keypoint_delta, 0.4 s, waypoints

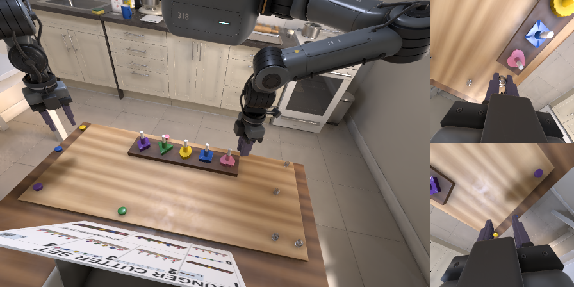R -427 446 505, 0 100 0, -76 0 -65, 42. L 148 473 480, 0 100 -1, -27 1 96, 16. Base. Camera 604, 8 69 72, 99 -11 0

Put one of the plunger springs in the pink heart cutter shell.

R500500500500501501500500501 L463499529502499493498499509 B500500500
